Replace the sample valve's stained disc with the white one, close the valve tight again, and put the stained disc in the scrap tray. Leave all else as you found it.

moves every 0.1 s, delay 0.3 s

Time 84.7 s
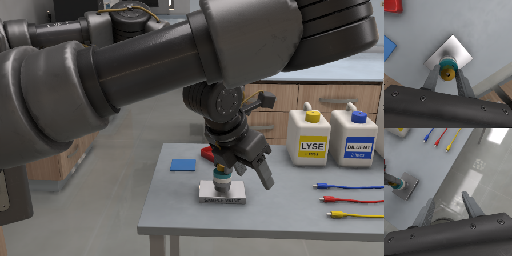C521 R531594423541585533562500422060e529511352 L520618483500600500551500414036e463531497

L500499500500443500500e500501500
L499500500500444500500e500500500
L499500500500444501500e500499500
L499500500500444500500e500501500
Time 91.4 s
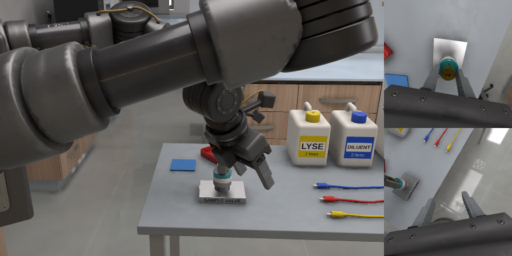C521 R531594423541585533562500422060e529511352 L520619483499600499494499400036e463531497

L499500500500443500500e500498499
L500499500500444500500e500497499
L500500499500444500500e500500500
L500500500500443500500e500500500
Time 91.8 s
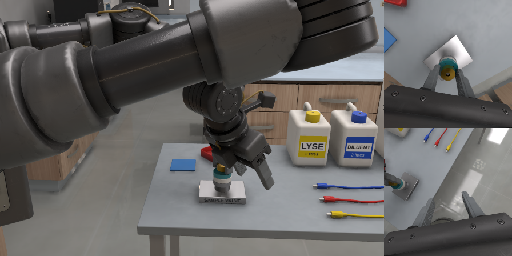C521 R531594423541585533562500422060e529511352 L520619483500600500567500426036e463532498

L499501500500443501500e500499500
L499500501500443501500
L500499500500443500500e500501500
L500500500500443500500e500500500
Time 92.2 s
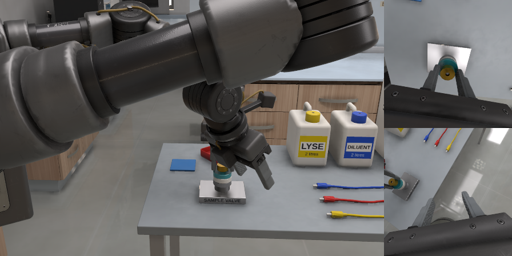C521 R531594423541585533562500422060e529511352 L520619482500600500600500494036e463531498

L500499500500447500500e500497499
L500500500500465500500
L500500500500485500500
hold
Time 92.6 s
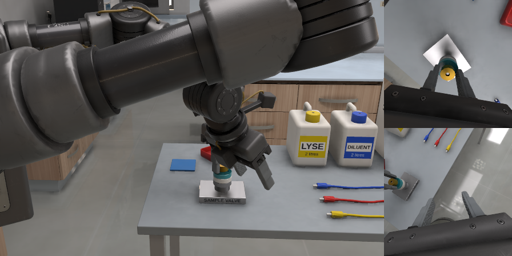C521 R531594423541585533562500422060e529511352 L520619483500600500574500567036e463531498

hold
L499500500500501500464
hold
L500500500500500500500
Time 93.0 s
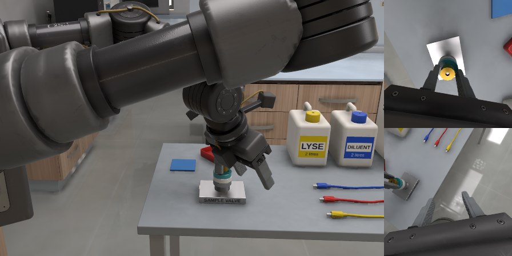C521 R531594423541585533562500422060e529511352 L520619483500600500550500587036e463531498

hold
hold
hold
L500500500500504500500
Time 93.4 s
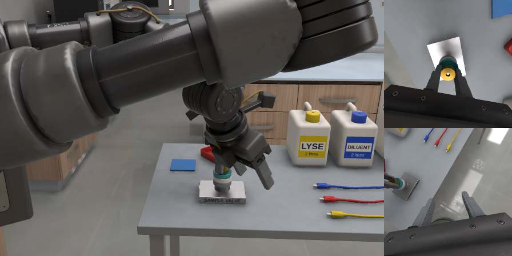C521 R531594423541585533562500422060e529511352 L520619482500600500550501586028e463531498

L500500500500522500500
L500500500500541500500
L500500500500552500500
L500500500500555500500e500485494
L500500500500556500500
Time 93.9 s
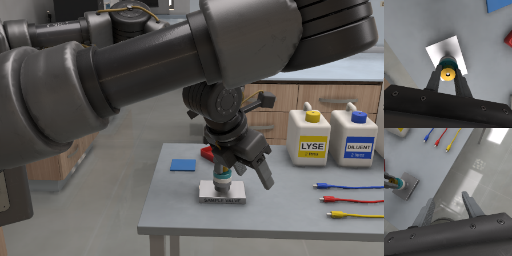C521 R531594423541585533562500422060e529511352 L520619483500600500566501575028e463531497

L500500500500556500500
L500500500500556500500e499496500
L500500500499556500500e499500502
L500500500499555500500e499500502
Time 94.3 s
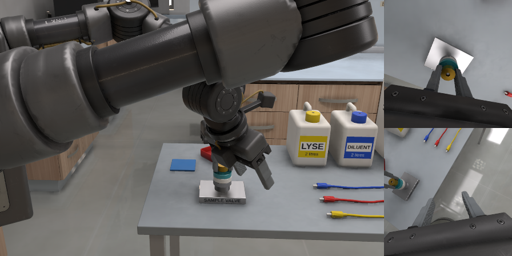C521 R531594423541585533562500422060e529511352 L520619483499600500600501509028e463525495

L500500500499556500500e500500500
L500500500499556499500e500500501
L500500500499556500500e499500502
L500500500499556500500e500501501
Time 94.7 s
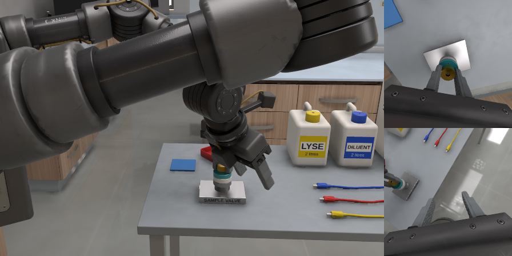C521 R531594423541585533562500422060e529511352 L520619483499600500577501437028e463524495

L500500500499556500500e500501501
L500500500499556500500e499501503
L500500500499557500500e499500502
L500500500499556500500e499499502
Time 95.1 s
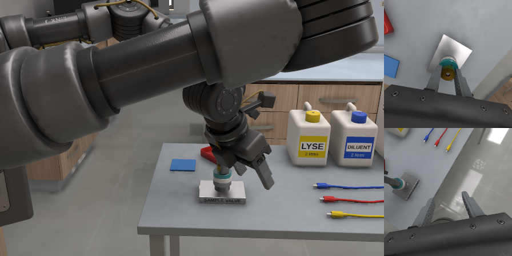C521 R531594423541585533562500422060e529511352 L520619483499600500511501401028e463524495

L500500500499554500500e499498501
L500500500499542500500
L500500500499529500500e500501501
L500500500499522500500
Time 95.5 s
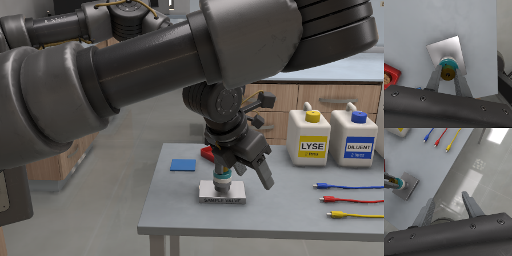C521 R531594423541585533562500422060e529511352 L520619482500600501438500421028e463524495

L500500500499520500500e500501501
L500500501499520500500e500501501
L500500501499520500500e500503502
L500500501500520500500
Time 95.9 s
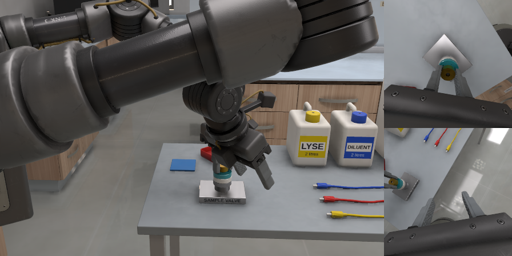C521 R531594423541585533562500422060e529511352 L520619482500600500412500453028e463524495

L500500501500520500500
L500500501500515500500
L500500501500511500500e500500500
L500500500500500500500
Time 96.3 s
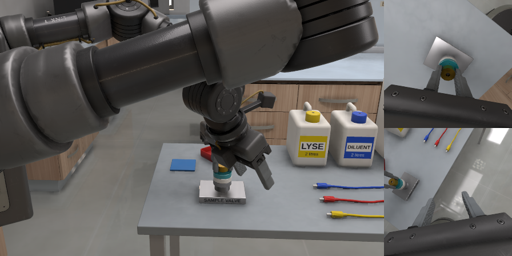C521 R531594423541585533562500422060e529511352 L520619482500600500403500475028e463524495

hold
hold
hold
hold
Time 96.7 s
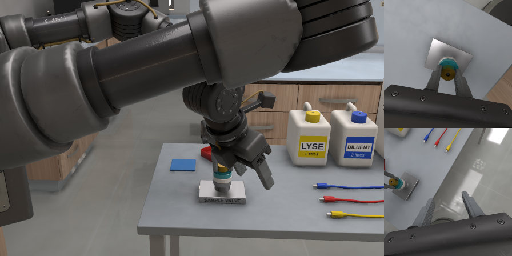C521 R531594423541585533562500422060e529511352 L520619482500600500401500488028e463524495

L500500500500498500532
hold
L500500500500499500500
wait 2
L500492500
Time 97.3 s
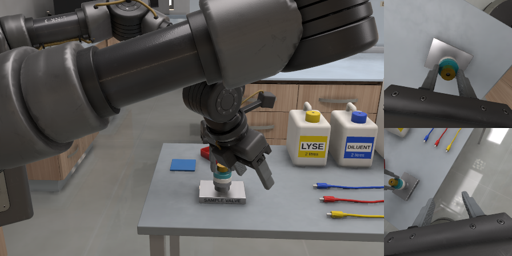C521 R531594423541585533562500422060e529511352 L520619483500600500401500486047e463524495

L500481500
L496470502499496498500
L490465503498489495500
L482470505496482492500
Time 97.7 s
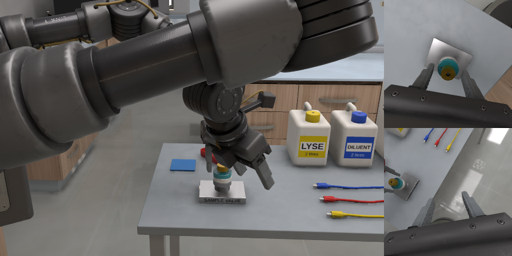C521 R531594423541585533562500422060e529511352 L520618482500600500401500486060e463523495

L477478507494476490500e468483551
L475485509492473489500e465491553
L475487508490473489500
L474488508489473490500
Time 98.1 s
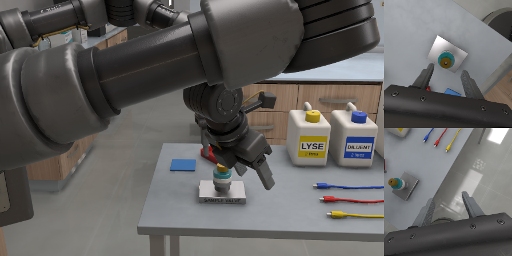C521 R531594423541585533562500422060e529511352 L518607483505600498403504476060e457514505

L474489508488473490500
L474489508487473491500
L474488508486474491500
L476489507486477492500
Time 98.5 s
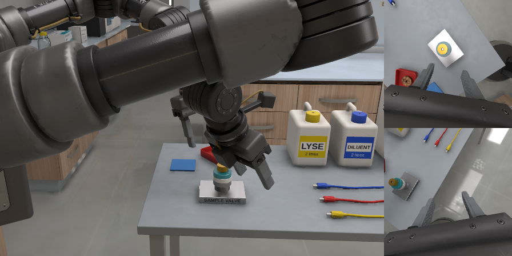C521 R531594423541585533562500422060e529511352 L506600487524597491422514438060e442512525

L480491506487480494500
L485494504490485496500
L490495502493490497500
L494497501496495498500
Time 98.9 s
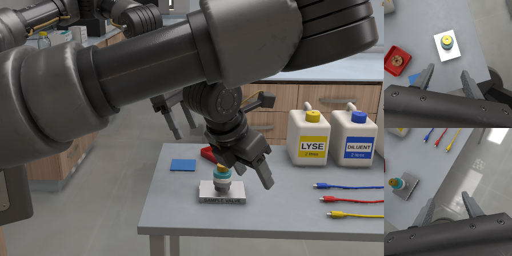C521 R531594423541585533562500422060e529511352 L496596490540590486451508413060e425515541

hold
hold
hold
hold
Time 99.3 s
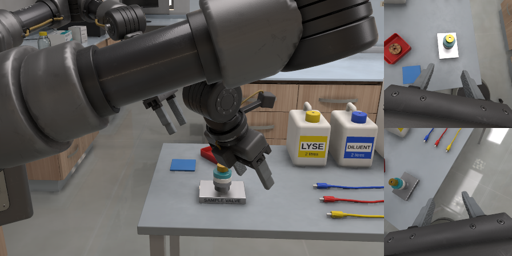C521 R531594423541585533562500422060e529511352 L491594491547586483466500406060e417518546

hold
hold
hold
hold
